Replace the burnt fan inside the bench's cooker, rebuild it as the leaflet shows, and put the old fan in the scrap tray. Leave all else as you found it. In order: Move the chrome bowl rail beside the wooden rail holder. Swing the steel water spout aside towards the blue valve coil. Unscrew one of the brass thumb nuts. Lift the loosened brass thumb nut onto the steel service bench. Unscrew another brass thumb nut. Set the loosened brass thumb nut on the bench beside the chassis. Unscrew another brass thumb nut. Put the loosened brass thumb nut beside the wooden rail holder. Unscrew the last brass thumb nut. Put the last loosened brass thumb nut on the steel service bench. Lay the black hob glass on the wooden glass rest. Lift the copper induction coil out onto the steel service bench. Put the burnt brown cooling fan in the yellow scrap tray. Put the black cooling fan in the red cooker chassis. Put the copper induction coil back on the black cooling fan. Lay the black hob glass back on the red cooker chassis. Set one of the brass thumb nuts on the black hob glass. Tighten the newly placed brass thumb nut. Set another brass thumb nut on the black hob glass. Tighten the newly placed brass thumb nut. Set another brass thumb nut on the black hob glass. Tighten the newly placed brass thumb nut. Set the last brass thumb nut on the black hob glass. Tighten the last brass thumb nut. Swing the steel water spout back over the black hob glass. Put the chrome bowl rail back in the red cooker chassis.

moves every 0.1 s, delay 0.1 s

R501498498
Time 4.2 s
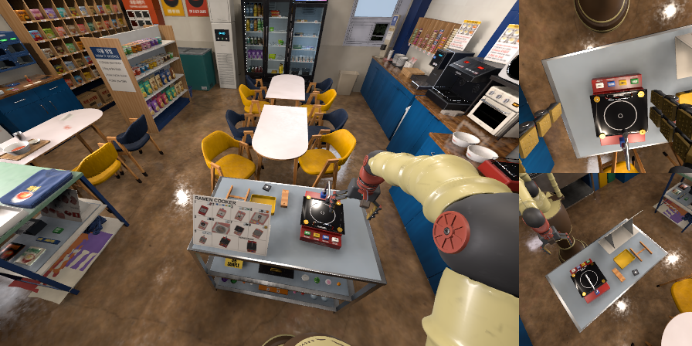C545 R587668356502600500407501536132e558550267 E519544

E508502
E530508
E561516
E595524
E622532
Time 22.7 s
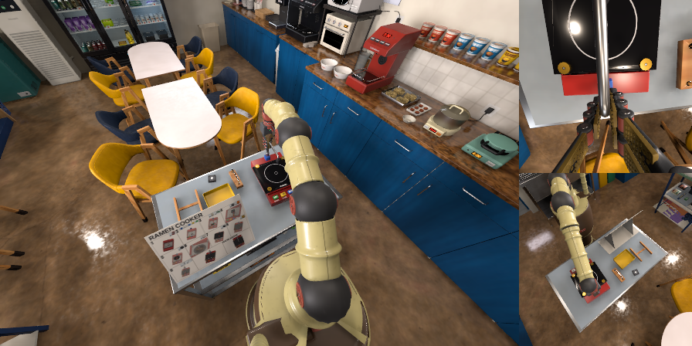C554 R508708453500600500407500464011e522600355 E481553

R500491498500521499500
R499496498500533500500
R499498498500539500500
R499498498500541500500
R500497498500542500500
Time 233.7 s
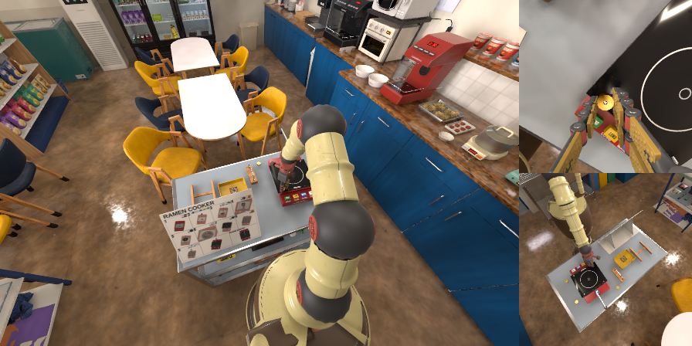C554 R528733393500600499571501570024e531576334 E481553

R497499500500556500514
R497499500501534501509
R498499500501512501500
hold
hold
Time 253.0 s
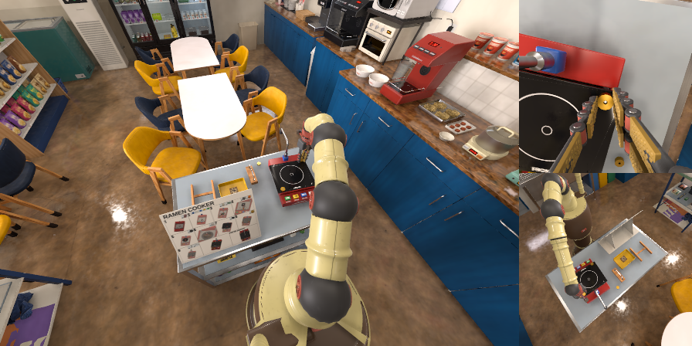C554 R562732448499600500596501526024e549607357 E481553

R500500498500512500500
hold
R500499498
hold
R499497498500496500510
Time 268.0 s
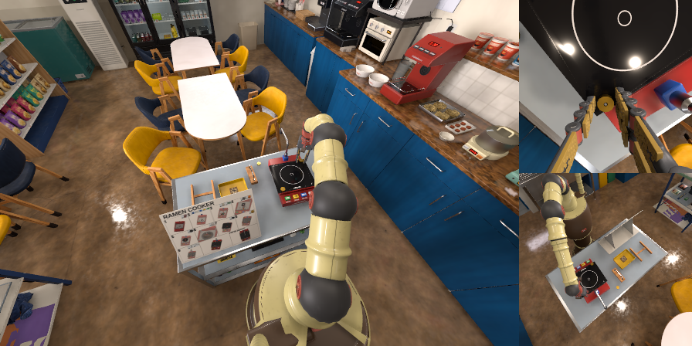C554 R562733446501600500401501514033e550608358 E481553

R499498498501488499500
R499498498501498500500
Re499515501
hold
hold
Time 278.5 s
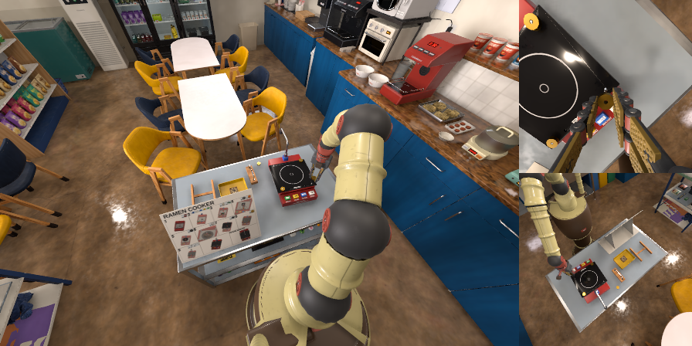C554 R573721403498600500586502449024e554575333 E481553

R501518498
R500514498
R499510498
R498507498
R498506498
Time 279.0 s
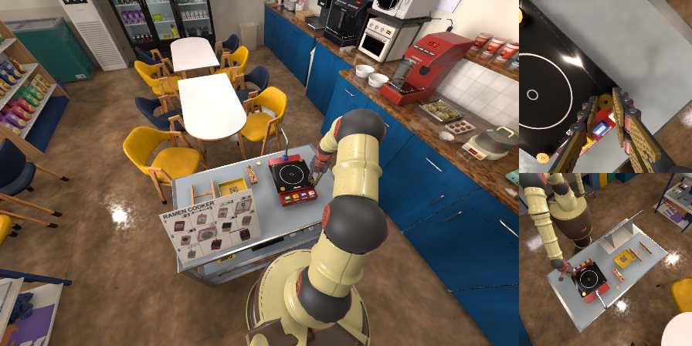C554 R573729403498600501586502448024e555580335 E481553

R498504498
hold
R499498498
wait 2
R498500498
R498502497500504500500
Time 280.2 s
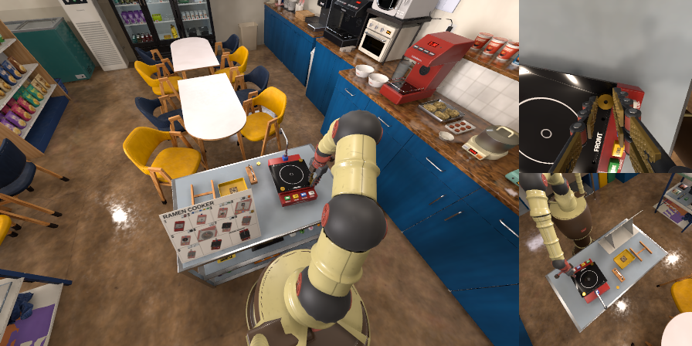C554 R573732403500600502523502403024e555582336 E481553

R499499497500560501500
R499499497500560501500
R499499497500560501500
R499499497500559500500
R499499496500559500500
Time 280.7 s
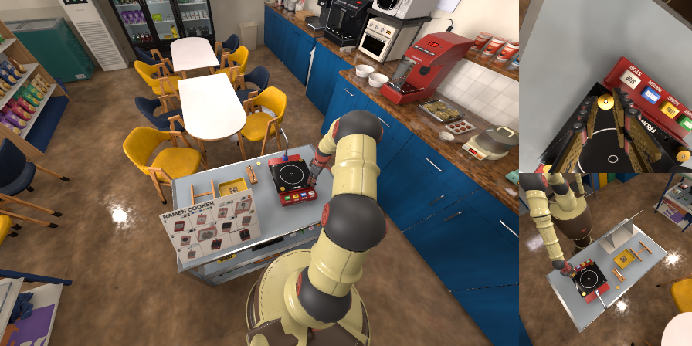C554 R573732402501600501423502437024e555582336 E481553

R498499496500560500500
R498499496500560501500
R498499496500560501500
R498499495500560500500
R498499495499559501500
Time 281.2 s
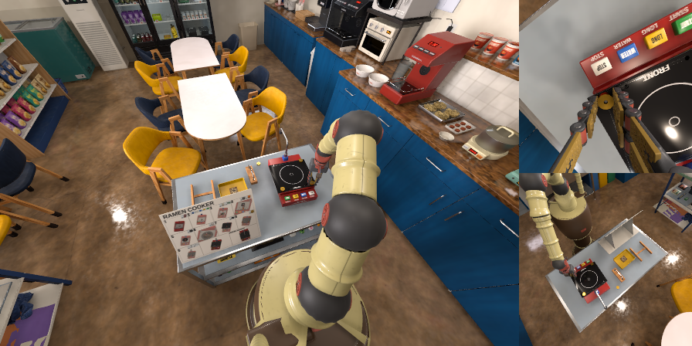C554 R572732402502600500409502542024e555581336 E481553

R498499496500559501500
R498499496500560501500
R497499496500560501500
R497499496500560501500
R497499497500559501500
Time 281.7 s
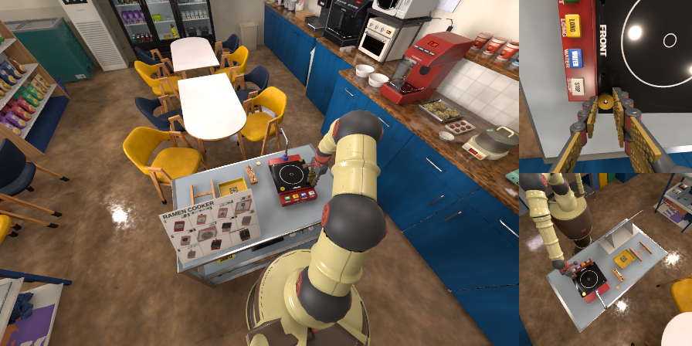C554 R572732403501600499498501600024e555581336 E481553

R497499497500559501500
R497499497500560501500
R497499498500560501500
R498499498500559500500
R498499498500559500500
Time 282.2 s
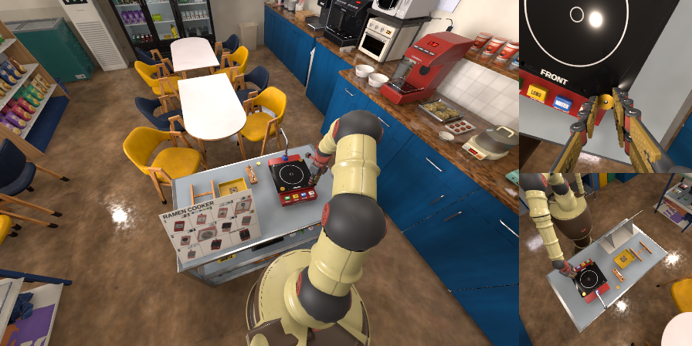C554 R572732403499600499588501547024e555582337 E481553

R498499499500556500515
R498499499500535500509
R498499499500513500500
Re500506499
hold
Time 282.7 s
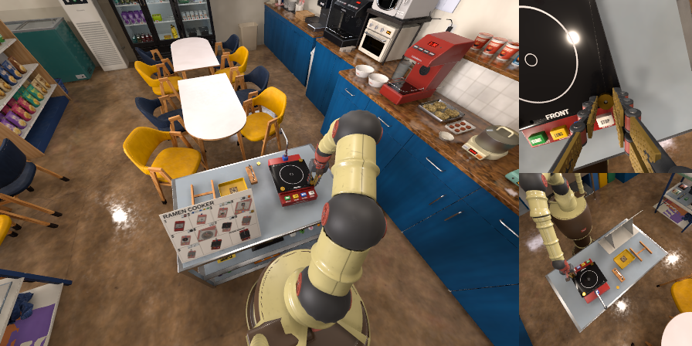C554 R572732404499600499600501495027e555582337 E481553

hold
R500497499501496500510
R501498498501476500500
R500499498500453500500
R499499498500443500500
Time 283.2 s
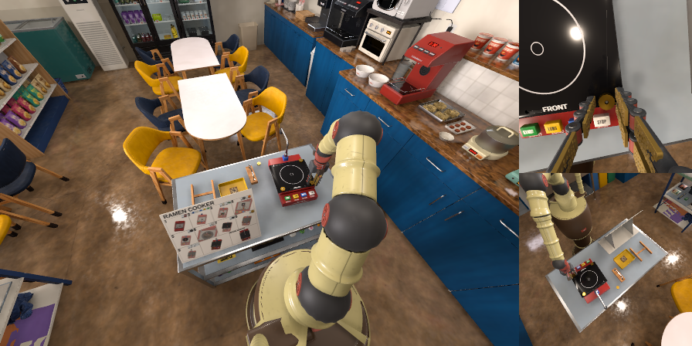C554 R572732404499600499595501531037e555582337 E481553

R499498499500442500500
R499498499500442500500
R500498498500441500500
R500498497500441500500
R500498498500442500500
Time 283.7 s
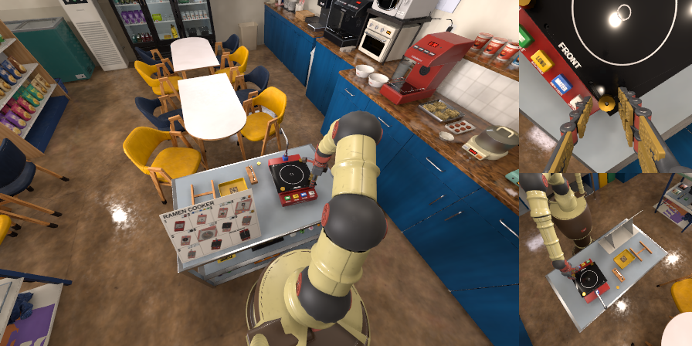C554 R572732403500600499515501599043e555582336 E481553

R500498499500442500500
R500498499500442500500
R499498499500442500500
R499498499500441500500
R499498499500441500500
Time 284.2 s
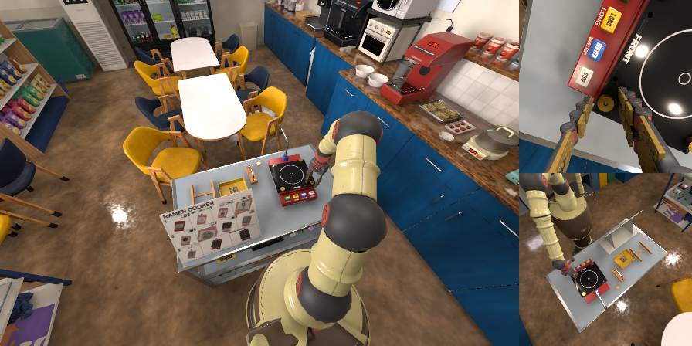C554 R572732402501600499418501558043e555582337 E481553

R500498499500442500500
R500498499500442500500
R500498499500442500500
R499498499500441500500
R499497499501441500500
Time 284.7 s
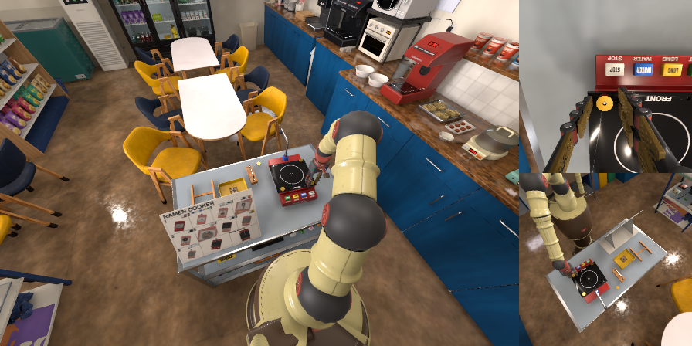C554 R573732401501600500412501453043e555582337 E481553

R499497499501442500500
R499498499500442500500
R499499499500442500500
R500499499500442500500
R500498498501441500500
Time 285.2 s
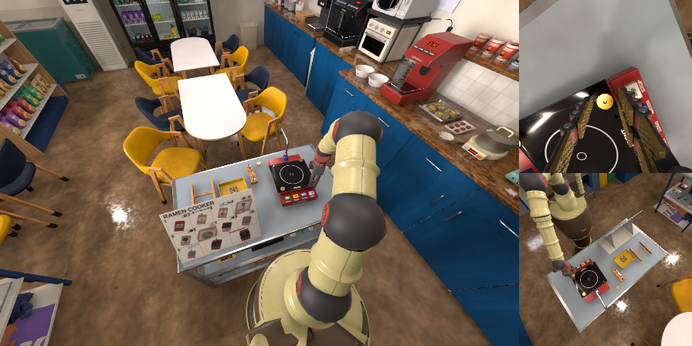C554 R573732402499600501503501400043e555582337 E481553

R500498498501441500472
R500498498500442500500
R499498498500446500500
R499497499500466500500
hold
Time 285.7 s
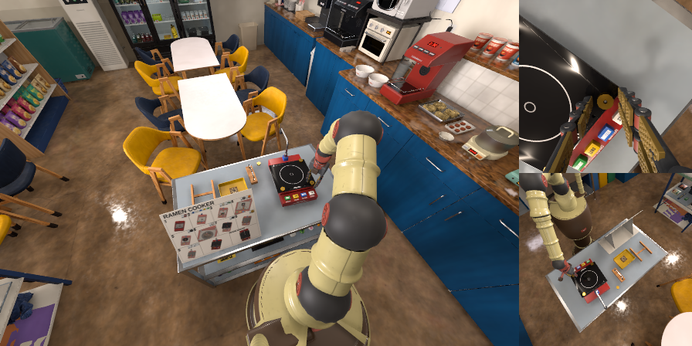C554 R573732403498600500583501444038e555582337 E481553

hold
R499499498500500500500
Re498505499
hold
hold
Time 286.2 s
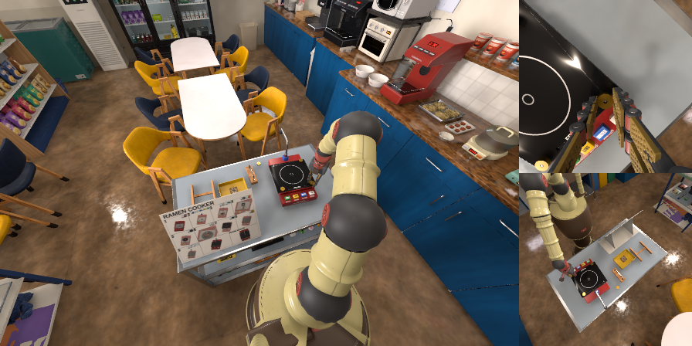C554 R573732403499600500584501446024e555582336 E481553

R500498499500525500500
R500499499500549500500
R500499499500558500500
R500499498500558500500
R500498498500558499500
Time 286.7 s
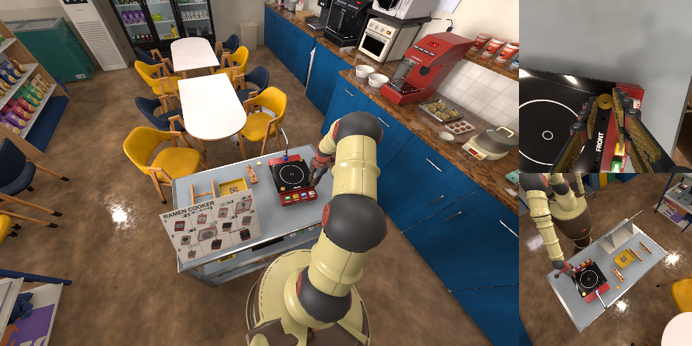C554 R574732403499600501519501402024e556582336 E481553

R500498497500559499500
R500498497500559500500
R500498497500558500500
R500499496500558500500
R500499496500559500500
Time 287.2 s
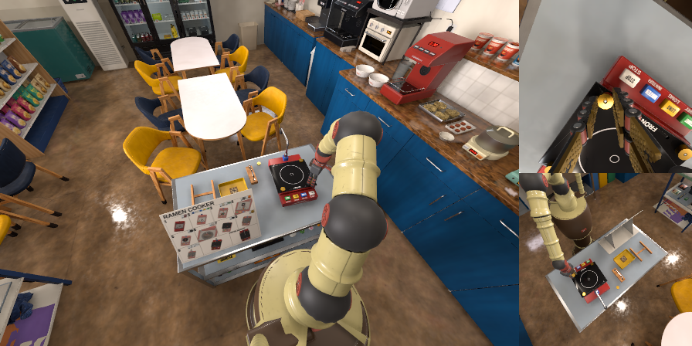C554 R573732402501600501421502439024e555582336 E481553

R499499496500559500500
R499499496499558500500
R498500496499558500500
R498500496499559500500
R498500496500559501500
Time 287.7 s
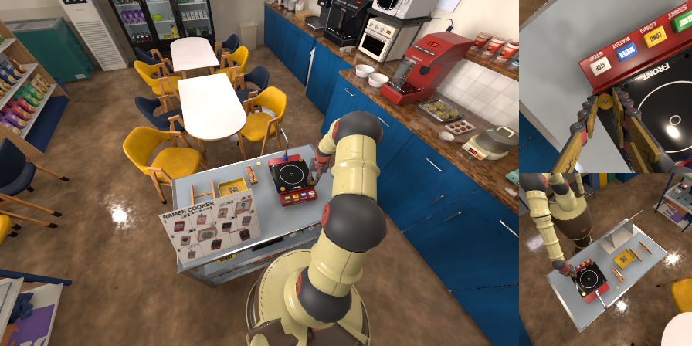C554 R572732402502600500410502544024e555582336 E481553

R497500496500558501500
R497500496500558501500
R497499496499559501500
R497499496499559501500
R497499497500558501500
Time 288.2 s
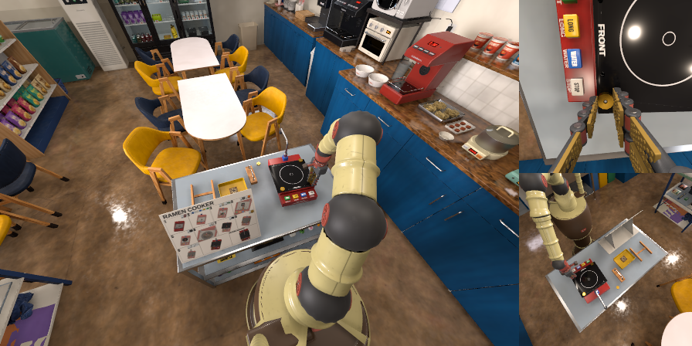C554 R572732403501600499499501600024e555582336 E481553

R496499497500558500500
R496499498500559501500
R496499498500559501500
R496499499500558501500
R496499499500558500500
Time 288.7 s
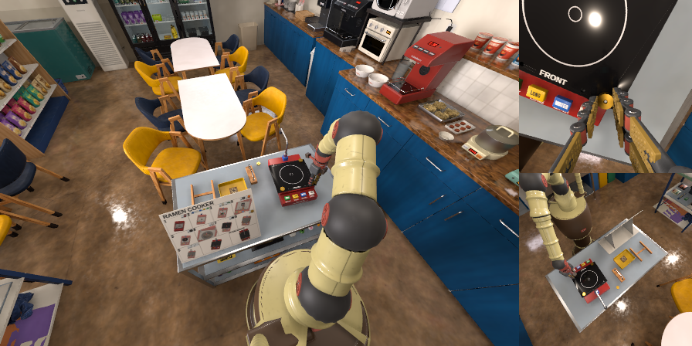C554 R572732404499600499589501546024e555582337 E481553

R497499499500555500515
R497499499500534501509
R497499499501512501500
hold
hold
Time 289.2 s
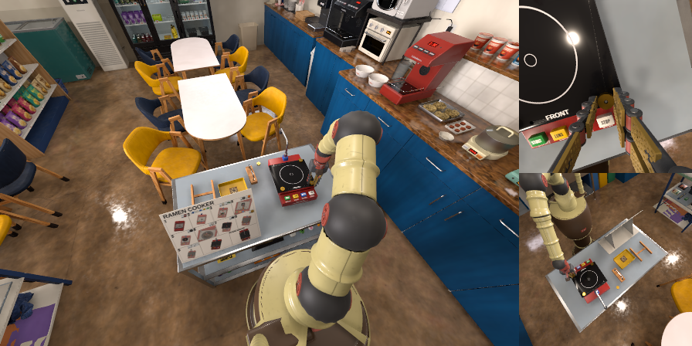C554 R572732404499600500600501494032e555582337 E481553

hold
R501498499500495500508
R501498499500475500500
R500498498500454500500
R499498498500444500500
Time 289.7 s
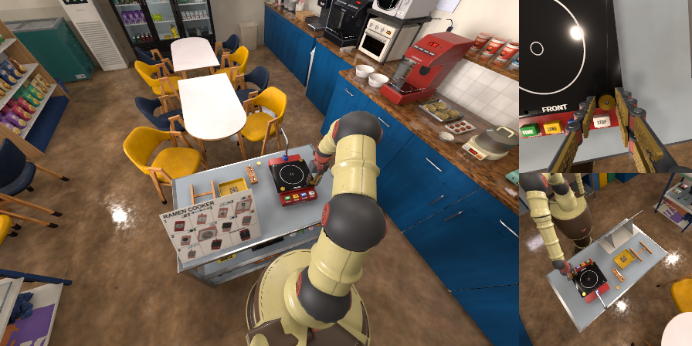C554 R572732404499600499595502530035e555582337 E481553

R499498498500441500500
R500498498500441500500
R500498498500442500500
R500498498500442500500
R499498499500441500500
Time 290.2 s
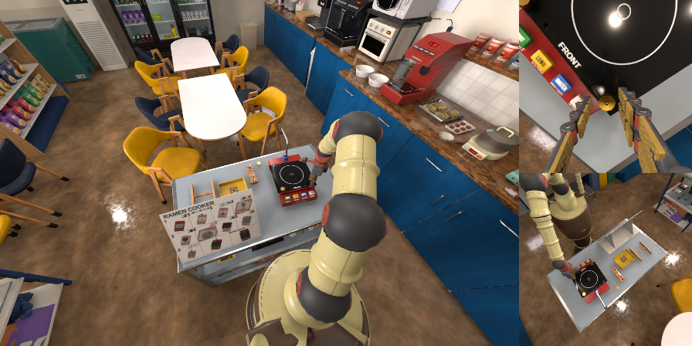C554 R572732403500600498516502599043e555582337 E481553

R499498499500441500500
R499498499500442500500
R499498499500442500500
R499498499500441500500
R500498499500441500500
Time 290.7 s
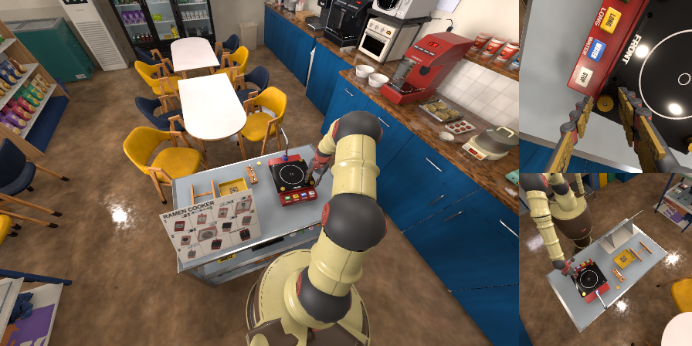C554 R571732402501600499418502558043e555582337 E481553

R500498499500442500500
R500498499500442500500
R499498498500442500500
R499498498500442500500
R499498499500442500500
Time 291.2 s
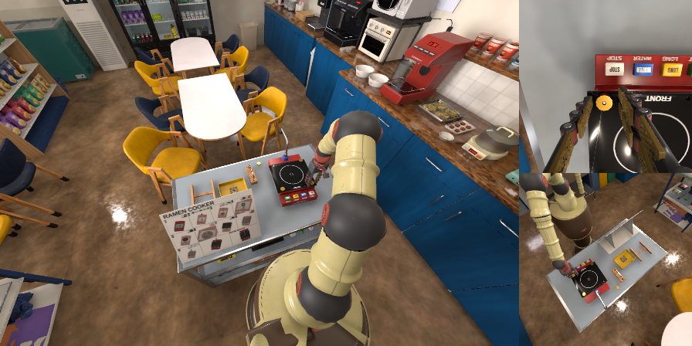C554 R573732401501600501412501453043e555582337 E481553

R499498499500441500500
R499499498500441500500
R500498498500442500500
R500498498501442500500
R500498499501442500500
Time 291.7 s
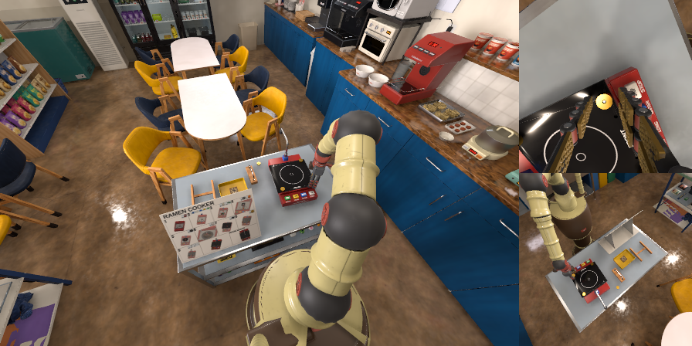C554 R573732402500600501503501400043e555582337 E481553

R499499499500442500472
R499498500500441500500
R499498499500445500500
R499498498500466500500
hold
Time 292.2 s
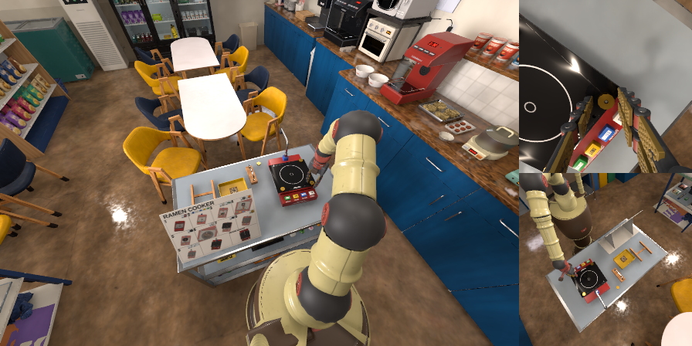C554 R573732403499600500583501445035e555582337 E481553

hold
hold
hold
hold
R499498500500524500500
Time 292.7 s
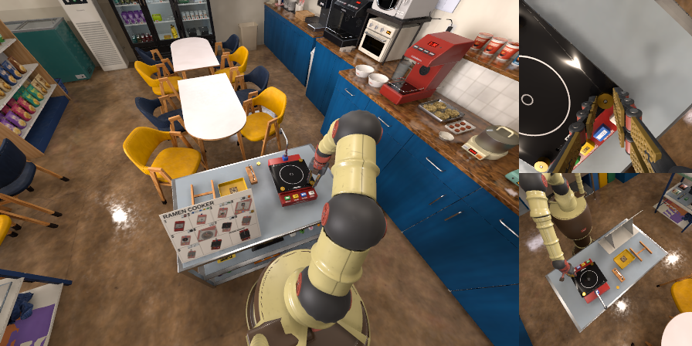C554 R573732403499600500584501446025e555582337 E481553

R499498500500549500500
R499498499500559500500
R500498499500559500500
R500498498500559500500
R500498498500559500500
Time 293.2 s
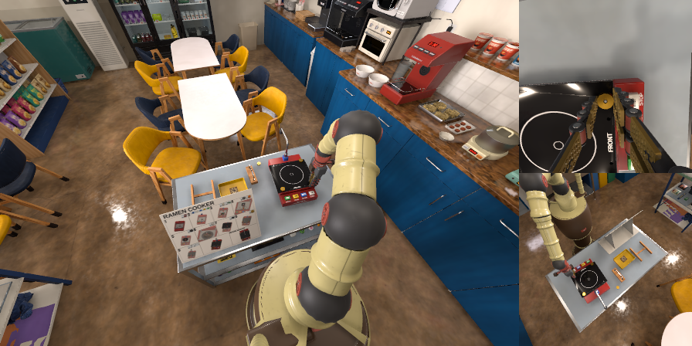C554 R573732402499600501497501400025e556582337 E481553

R500498497500558500500
R500498497500558500500
R500498496500559500500
R499498496500559500500
R499498496500558500500
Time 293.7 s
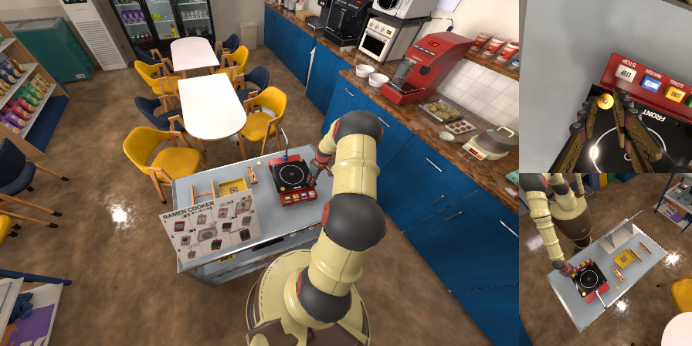C554 R573732402501600501409501458025e556582336 E481553

R499498496499558500500
R498498496499559500500
R497498496499559500500
R497498496499558500500
R497499496500558501500
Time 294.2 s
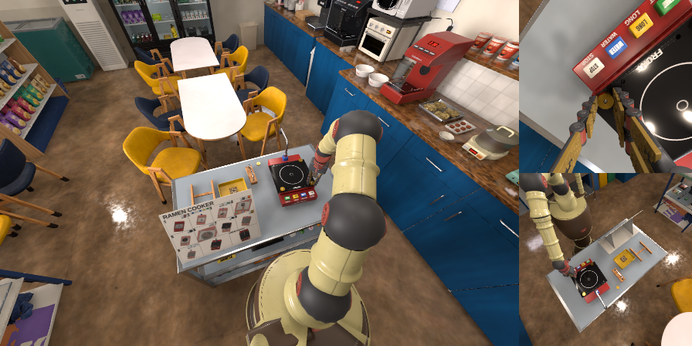C554 R571732402502600500422502562025e555582337 E481553

R497499496500559501500
R497499496500559501500
R498499498499558500500
R498499498499558501500
R498499498500559501500
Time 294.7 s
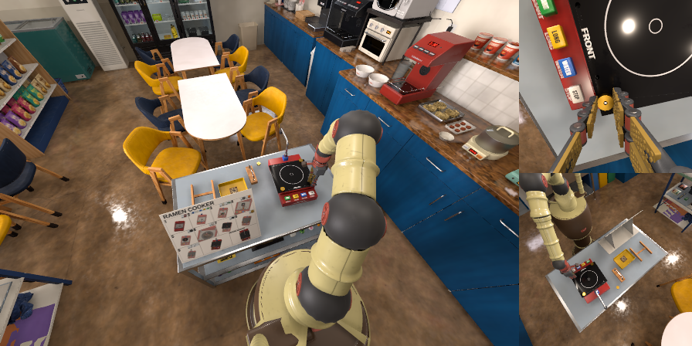C554 R572732403500600499521501598024e555582337 E481553

R498499497500559500500
R498499497500558500500
R498499497500558500500
R498499497500559500500
R498499497500555500514
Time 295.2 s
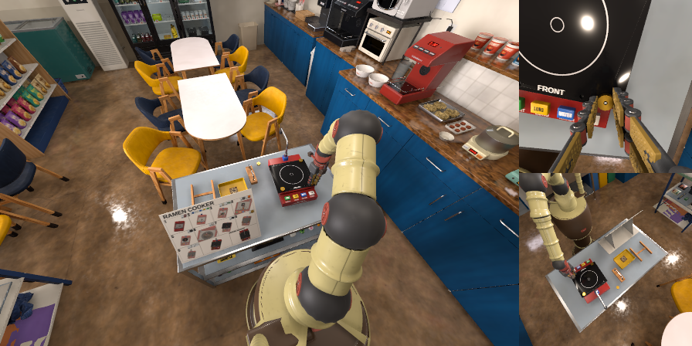C554 R572732404499600499597501525024e555582337 E481553

R498498497500534500509
R498498497500512500500
hold
R499499498
Re499507498
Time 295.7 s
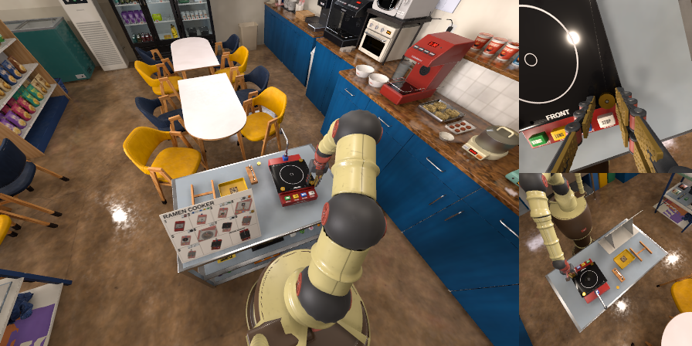C554 R573732403499600500600501495033e556582337 E481553

R500498499500495500500
R499497499500475500500
R499497499500453500500
R499498499500443500500
R499498499500441500500
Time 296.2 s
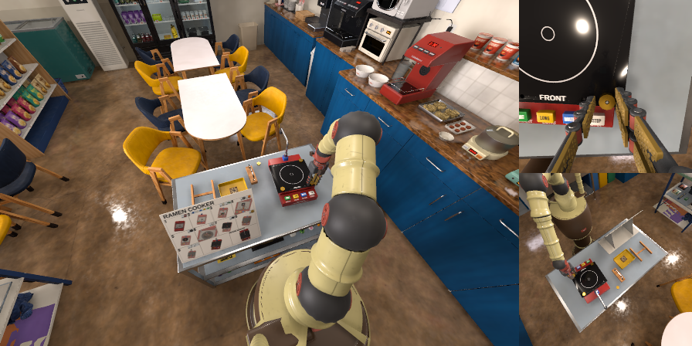C554 R572732403499600499586501551033e555582337 E481553

R500498498500440500500
R500498498500441501500
R500498499500441501500
R500499499501441500500
R500499499501441500500
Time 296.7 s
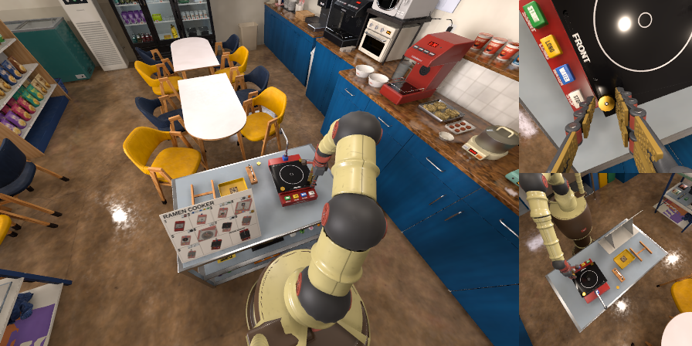C554 R571733403500600499491501600033e555582337 E481553

R499498498500441500500
R499497499500440500500
R500498499500440500500
R500498499500441500500
R500498498500445500482
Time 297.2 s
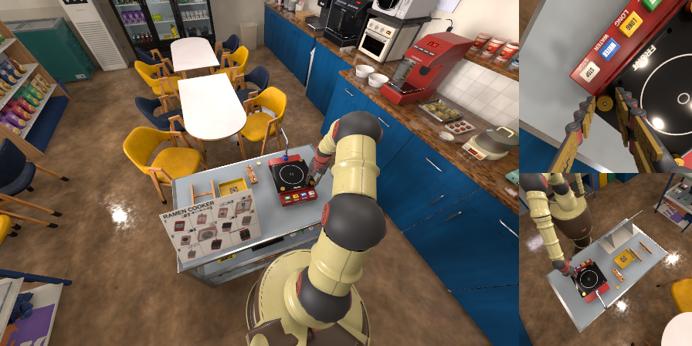C554 R572732402501600499406501535033e556582337 E481553

R500497498500466500500
R500497499500488500500
R499498499
hold
hold
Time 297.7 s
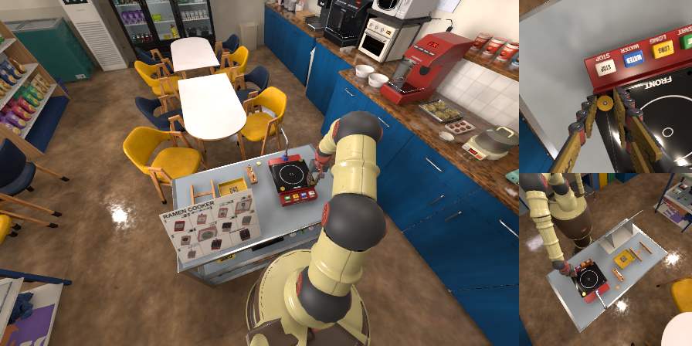C554 R572732402501600500400501505025e555582337 E481553

hold
hold
hold
hold
R498498499501504500500
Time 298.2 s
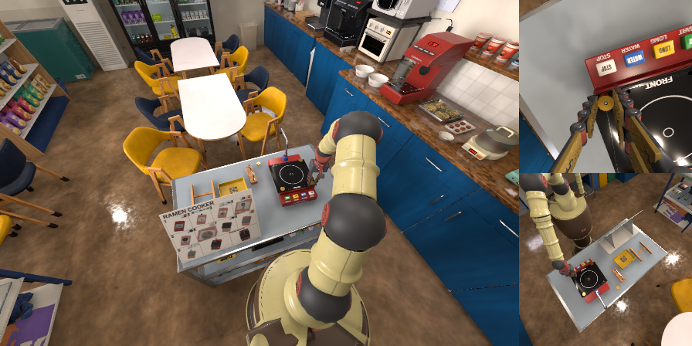C554 R572732402501600500400501505024e555582337 E481553

R498498498500525500500
R498499498500548500500
R498499498500558500500
R499498498500560500500
R499499498500560500500
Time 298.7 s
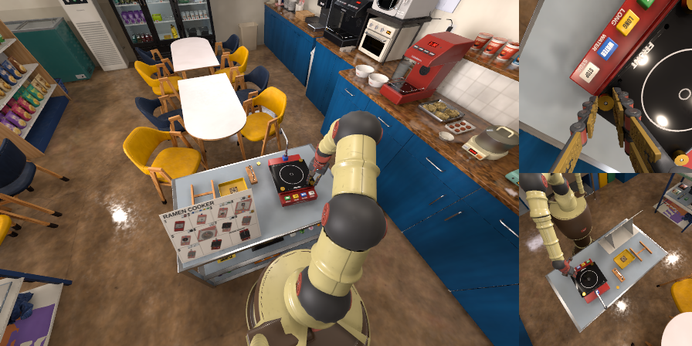C554 R572732402501600499435501576024e555582337 E481553

R498499498500560500500
R498499498500560500500
R498499498500559500500
R499499497500559500500
R499499497500559500500
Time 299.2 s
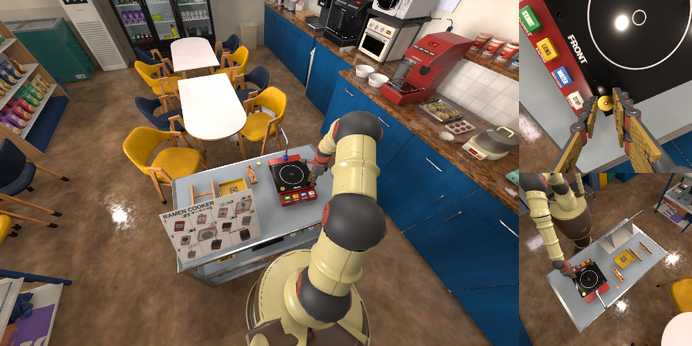C554 R572732403500600499540501591024e555582337 E481553

R499499497500559500500
R499499497500560500500
R499499496499560500500
R499499496499556500500
R498499496500537500500
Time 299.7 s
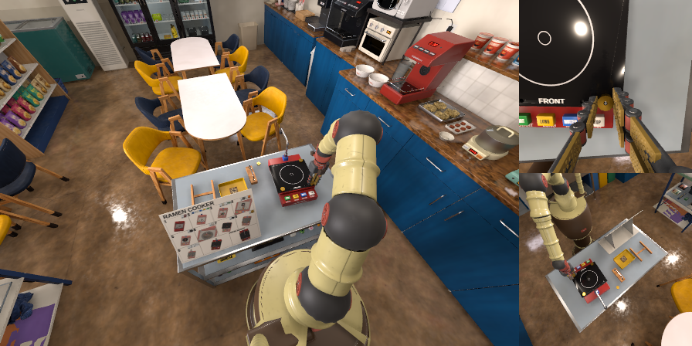C554 R573732403498600499600502507025e555582336 E481553

R498499498500514500500
hold
hold
R499499498500500500514
R499499498500500500512
hold
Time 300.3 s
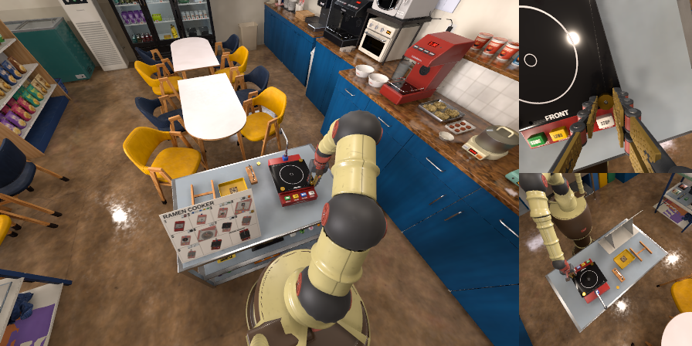C554 R573732404499600500600501495025e555582337 E481553

hold
hold
hold
R500496499500500500508
R500486498500498500500
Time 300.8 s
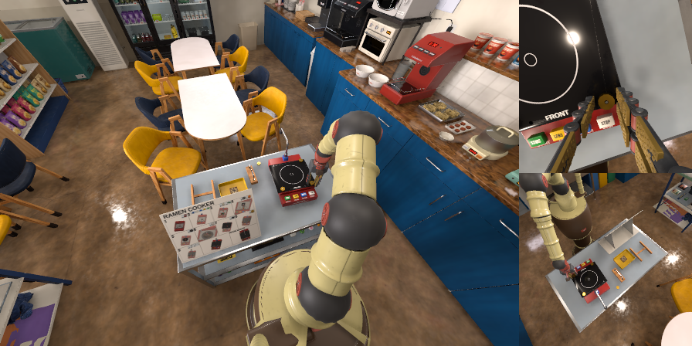C554 R573732403499600500600501495036e555582337 E481553

R499477498500494500500
R493477502500486500500
R483485508500477500500
R470491519500466500500
R459494528500456500500
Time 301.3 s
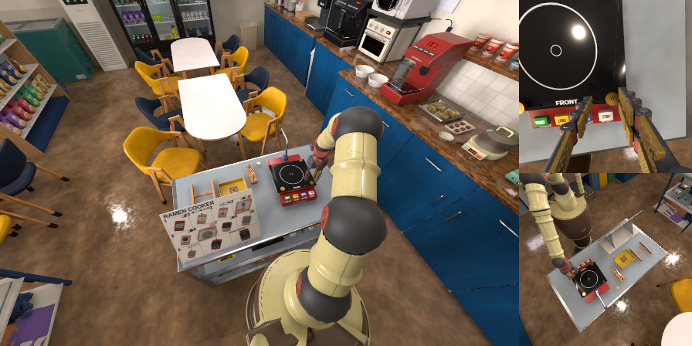C553 R565724408499600499595501530044e550578336 E481553

R454496531500452500500
R454497530500453500500
R454497530500453501500
R454497531500453501500
R453498532501453501500
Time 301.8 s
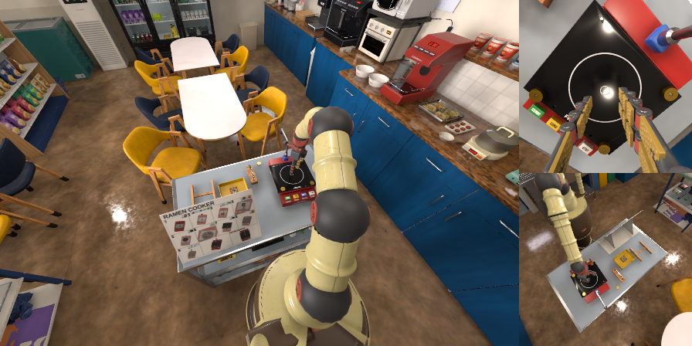C554 R540723425500600498535502594044e538585344 E481553

R453499532501453501500
R453500530501453501500
R453500528501453501500
R455498527501453500500
R456497527501452500500
